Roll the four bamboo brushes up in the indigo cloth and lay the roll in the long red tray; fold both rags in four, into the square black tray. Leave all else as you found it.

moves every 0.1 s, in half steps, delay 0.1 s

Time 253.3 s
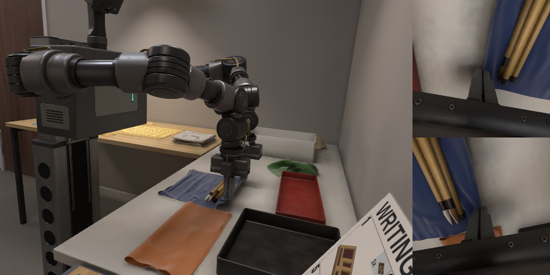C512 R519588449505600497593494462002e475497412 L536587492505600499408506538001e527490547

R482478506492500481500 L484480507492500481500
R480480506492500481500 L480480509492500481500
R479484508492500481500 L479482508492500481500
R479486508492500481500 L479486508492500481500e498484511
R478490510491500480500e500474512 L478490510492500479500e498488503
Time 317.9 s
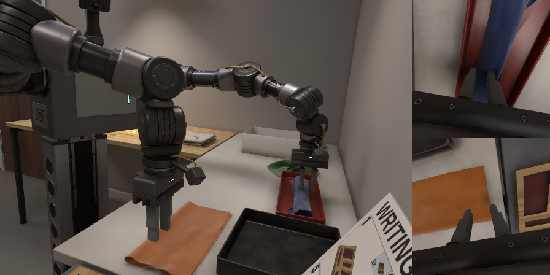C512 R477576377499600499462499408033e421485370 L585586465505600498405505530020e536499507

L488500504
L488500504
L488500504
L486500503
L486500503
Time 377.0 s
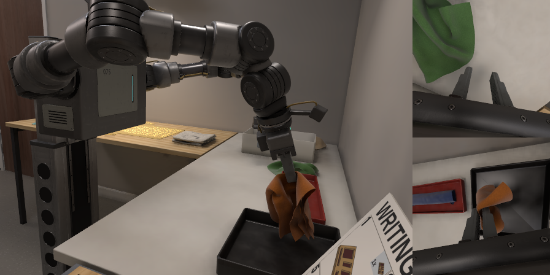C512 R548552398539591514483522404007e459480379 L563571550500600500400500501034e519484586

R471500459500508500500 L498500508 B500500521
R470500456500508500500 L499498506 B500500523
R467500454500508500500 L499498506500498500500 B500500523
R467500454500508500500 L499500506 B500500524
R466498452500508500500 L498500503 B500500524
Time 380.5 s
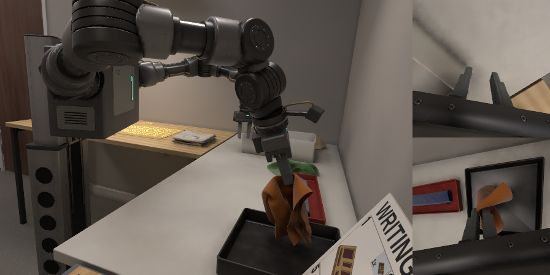C512 R544552393539591513481522404007e460482363 L548571588499600500402499478034e495485612

R506498513505502508500
R510498518506504513500
R511498521508504514500
R512496523507506516500
R513496522507506516500
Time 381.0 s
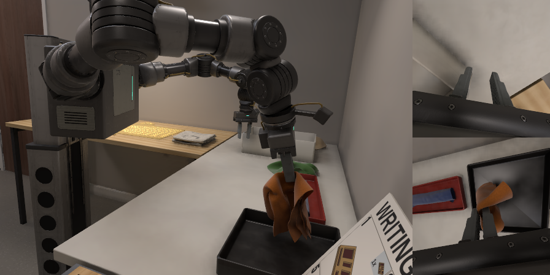C512 R547551398529594517475525406007e467481369 L548571588499600500402499478034e495485612

R513496522507506516500
R513496522509506517500
R510498518507506516500
R509498517506504513500
R508498514505504510500
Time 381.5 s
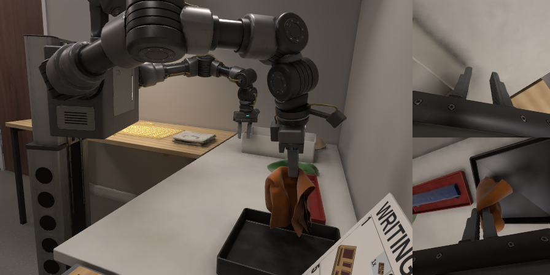C512 R550551403517596522467526410007e476479380 L548571588499600500402499478034e495485612

R505498510504502509500
R504498505
hold
hold
hold
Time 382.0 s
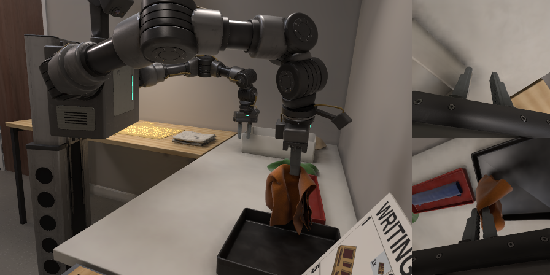C512 R550550404513596523465527410007e480479384 L548571588499600500402499478034e495485612

hold
hold
hold
hold
hold
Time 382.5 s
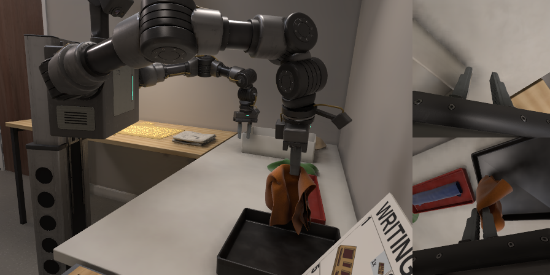C512 R550550404513596523465527410007e480479384 L548571588499600500402499478034e495485612

hold
R491500483499502502500
R484498465496502502500
R479498450493500503500
R475500441491500504500
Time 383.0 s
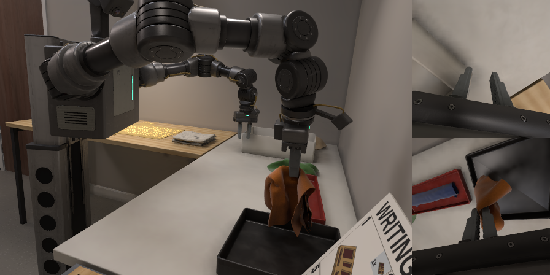C512 R548550398512597521464524410007e478478382 L548571588499600500402499478034e495485612

R475502433491500504500
R474502431491500504500e485488486
R471502431490500505500
R471500431488500504500
R474500435488500504500
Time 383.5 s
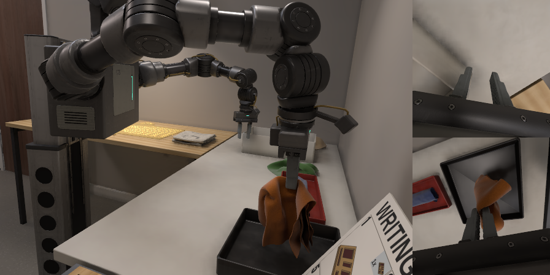C512 R541551380508599512463514408007e474476378 L548571588499600500402499478034e495485612

R474500438490500505500
R478500447491500504500
R483498459491502504500
R486502468492502502500
R489506475492500502500
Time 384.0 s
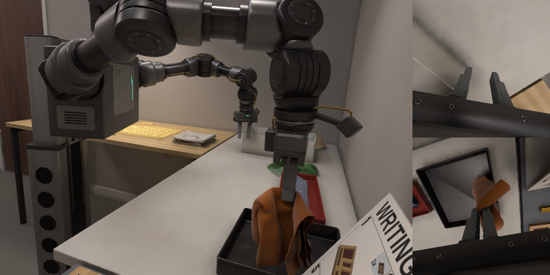C512 R536551367505600504462506408007e472476376 L548571588499600500402499478034e495485612

R490512478493500503500
R492516479493500503500
R493518484493500503500
R496518491495500501500
R499518502495500501500
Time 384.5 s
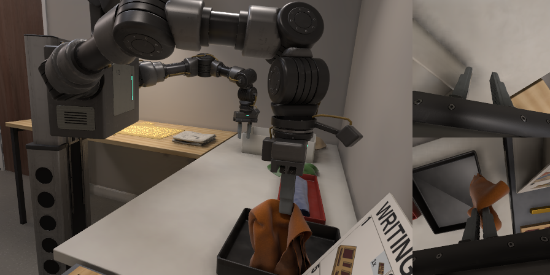C512 R534555363503600498462500407007e472478375 L548571588499600500402499478034e495485612

R503518511495500501500
R508518521493500503500
R511518528493500503500
R512518531495500501500
R512518531495500501500
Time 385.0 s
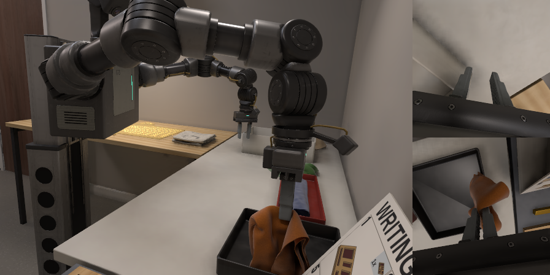C512 R536560368501600493462494408007e475480378 L548572588499600500402499478034e495485612

R512516531493500503500e519498526
R514512532493500503500e522498530
R515510533492500502500
R517510534492502502500
R517510534493500503500
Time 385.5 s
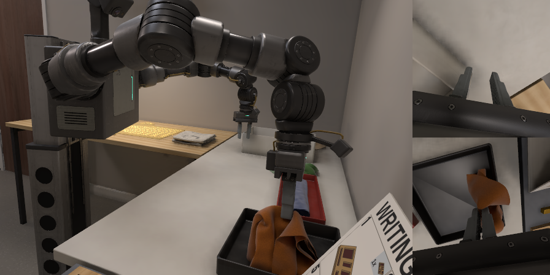C512 R540563376499599486462487409004e481481386 L548571588499600500402499478034e495485612

R514512532493500503500
R512514531492500502500
R510514530492500502500
R510518530492500502500
R510520530492502502500
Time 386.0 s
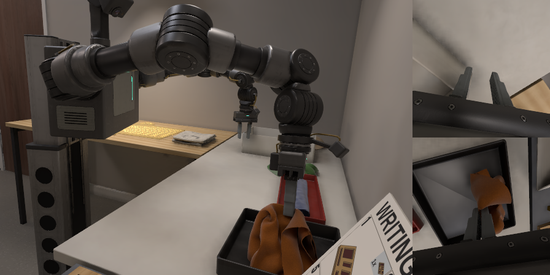C512 R543567384496598479462480410004e487483394 L548571588499600500402499478034e495485612

R512522531492500502500
R511522528493500503500
R511524528495500501500
R511524528493500500500
R511526525493500500500
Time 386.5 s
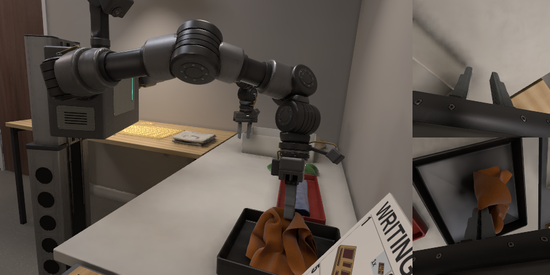C512 R546574393494596472462472412004e493488403 L548571588499600500402499478034e495485612

R510528522493500500500
R508528521495500501500
R506526520495500501500
R506524518496500500500
R507524516494500499500
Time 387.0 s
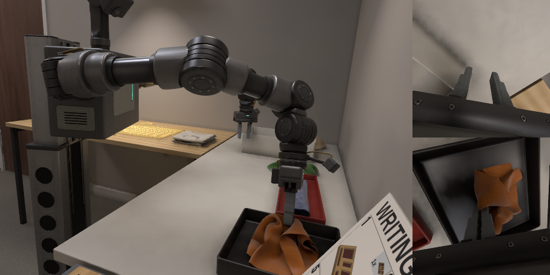C512 R548580397494595468462468413004e496494411 L548571588499600500402499478034e495485612

R506526513
R505526510496500500500
R503522507
R501518505
R501508503498500499500
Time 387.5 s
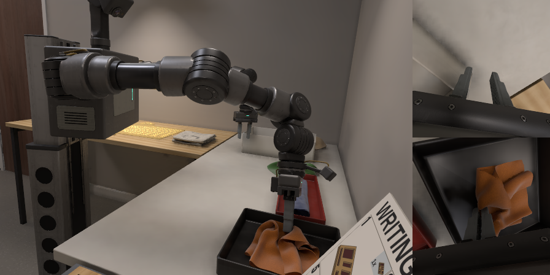C512 R549586400494594465462466414004e498499416 L548571588499600500402499478034e495485612

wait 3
R500500500
hold
R500502500
R500506500502500501505
R499508502504498500500
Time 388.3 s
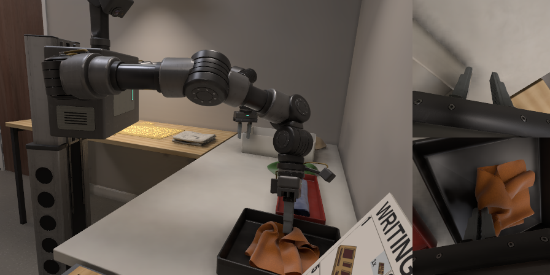C512 R549587400494593465462465414004e498500416 L548571588499600500402499478034e495485612

R499508502504498500507
R498504499503498499500
R498500499503498499504
R497498498503498499500
R495498497504496500503
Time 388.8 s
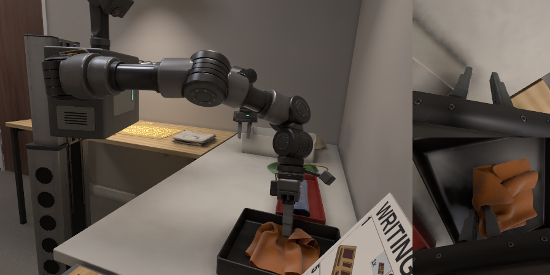C512 R549588400495594468464468413015e497500413 L548571588499600500402499478034e495485612

R494498494504496500500e494486482
R496498495504496500500
R499498502504498500500
R500498507504498500500
R503498511505496499500
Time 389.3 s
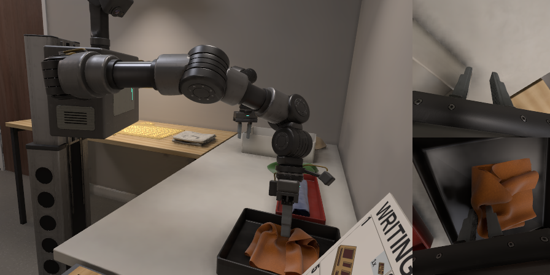C512 R548588400495596471466472410018e497498411 L548571588499600500402499478034e495485612

R503498514505496499503
R504496516505496499500
R505496522505496499504
R505496519505496499500
R503494514505496499500
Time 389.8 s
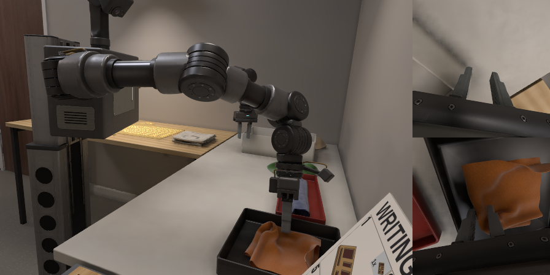C512 R550587405498597476469476408022e496497410 L548571588499600500402499478034e495485612

R500488507507496500500
R499480506507496500500
R498470503508496498505
R499462502509496496503
R499460502511498497500
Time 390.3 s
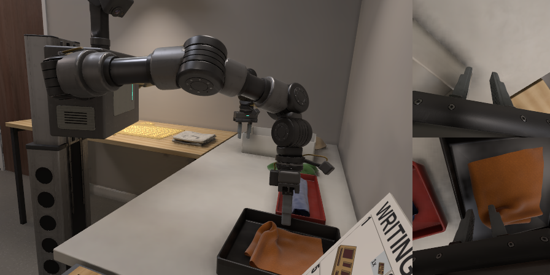C512 R550581406500598483473483405027e494492405 L548571588499600500402499478034e495485612

R499464502511498497500
R497470498511496497500
R495472492511496497500
R490474485511496497500
R487474478512496496500
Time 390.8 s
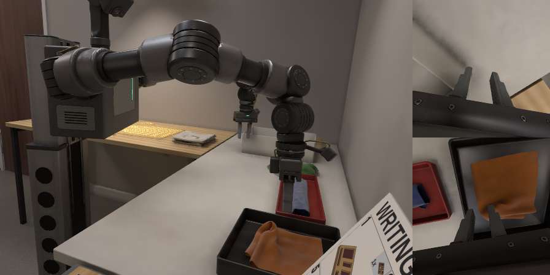C512 R549573405503600492475493403025e490487397 L548571588499600500402499478034e495485612

R487476471512496496505e467482450
R486478468512498496503e466484452
R486478466512498496500e467486454
R484478465512498496504
R486480466512498496500
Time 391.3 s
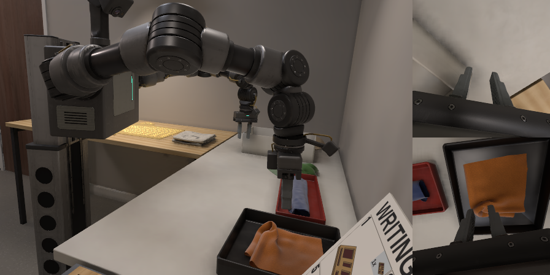C512 R545567397508600503478505403025e481483384 L548571588499600500402499478034e495485612

R487484471509498496505
R488488477508498498500
R490490482505498499500
hold
R498496496
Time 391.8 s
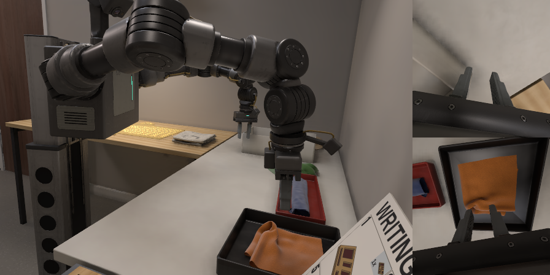C512 R542564391510599510479512403030e476482377 L548571588499600500402499478034e495485612

hold
R500500500
hold
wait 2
R502504501502492501496
R504510500501482503493
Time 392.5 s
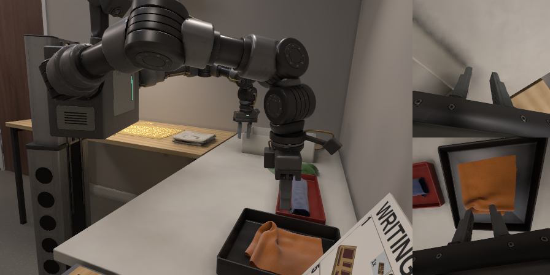C512 R542564391509599510480512403030e476482378 L548571588499600500402499478034e495485612

R507514500501474503500
R510514499500470504489
R508518498501468505500
R510520499501464505496
R510522499502462504500
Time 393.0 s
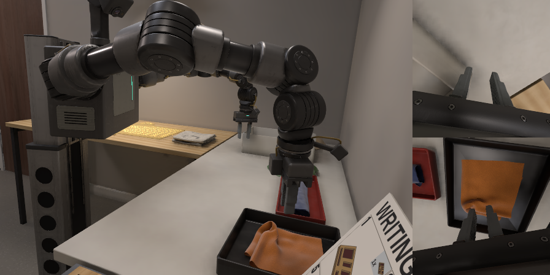C512 R544568391503599513505513401015e483485386 L548571588499600500402500478034e495485612

R510520499502464504497
R508522498504466505500
R508522498504468505497
R508522498503470502500
R507522500503474502500e524534542
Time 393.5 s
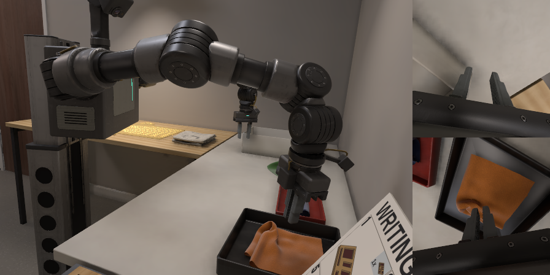C512 R547574390494599516535517408008e491491397 L548571588499600500402500478034e495485612

R505526499503482502500e520536533
R504526500502490501500e513532522
R503528499500496500500
R500532500500498500503
R500534500500500500503
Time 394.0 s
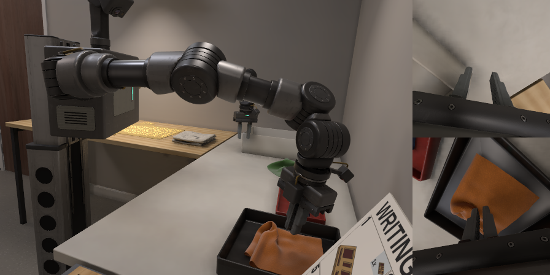C512 R548581390491598517546519413008e494499403 L548572588499600500402499478034e495485612

R500538500
R500534500498500499496
R501528498
R501520498
R500516500
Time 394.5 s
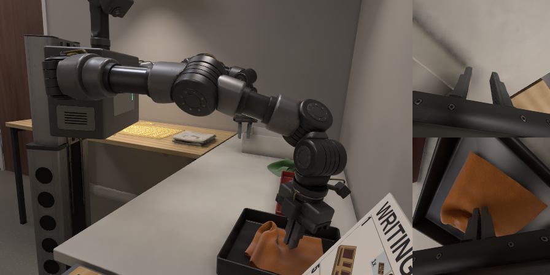C512 R549589390491598516546518413003e494505404 L548571588499600500402499478034e495485612

R500510500
R500506500
hold
R498502499500500500509
R498500503
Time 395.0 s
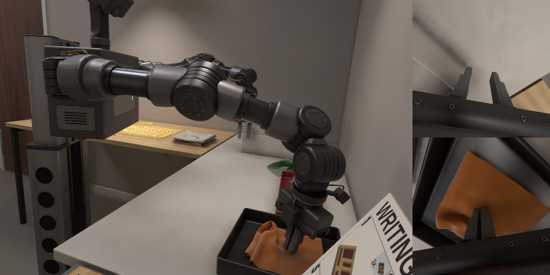C512 R549591390491598516546518413003e494506404 L548571588499600500402499478034e495485612

R496500507500500500513
R496500507
R496500507502500501505
R497500505
R497500505500500500508
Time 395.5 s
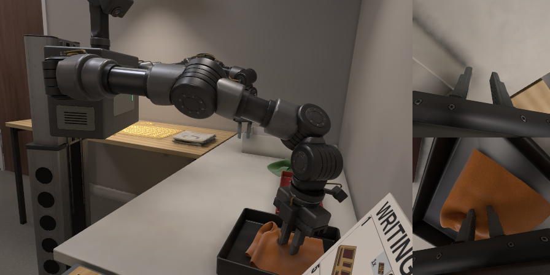C512 R548591391491598516546519413021e494505402 L548571588499600500402499478034e495485612

R496498507
R496498507500500500509
R496498507
R497500510500500500504
R498500508
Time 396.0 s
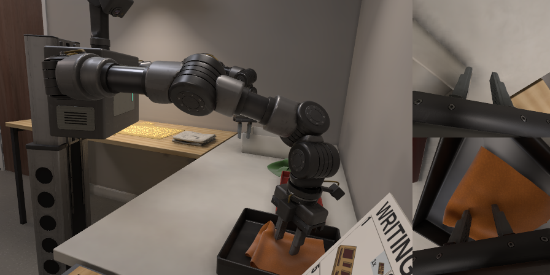C512 R547591393491598516546518413042e493503400 L548571588499600500402499478034e495485612

R497500505500500500505
R497500505
R497500505502500501508
R497498505
R496500507500500500509
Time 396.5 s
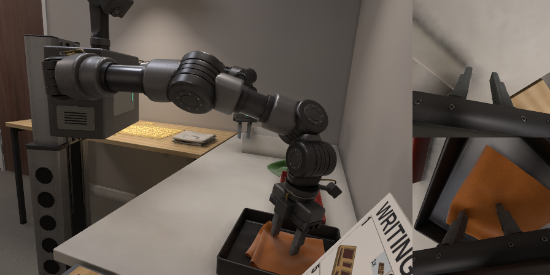C512 R546590395491598516546519413055e493502399 L548571588499600500402500478034e495485612

R495498509
R495500509500500500509
R495500509
R495500509500500500504
R496500507
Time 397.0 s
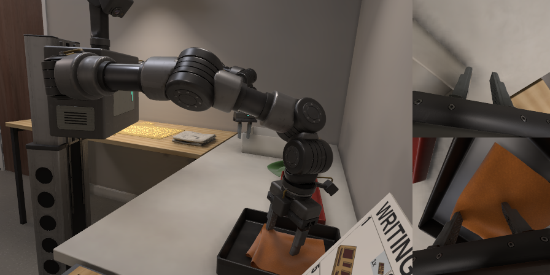C512 R545590397491598516546518413076e491500397 L548571588499600500402499478034e495485612

R495500504502500501505
R495500504
R497500505502500501508
R496500507
R495500509500500500500
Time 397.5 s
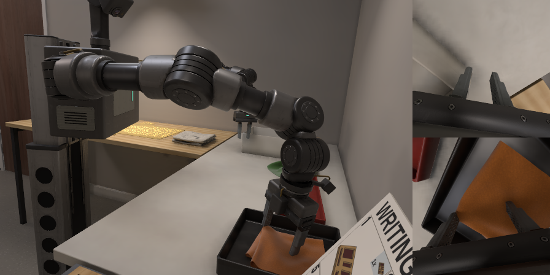C512 R544589398491598516546519413090e491500396 L548571588499600500402499478034e495485612

hold
hold
hold
R499494502501498498496
R497488505499494497490
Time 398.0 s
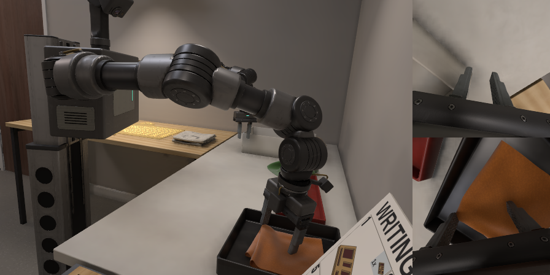C512 R544589399491598516547518414090e490499394 L548571588499600500402499478034e495485612

R497480505498492496500
R496476507498492496497
R496472507499490495500
R497466505497490493495
R495460504496488495500
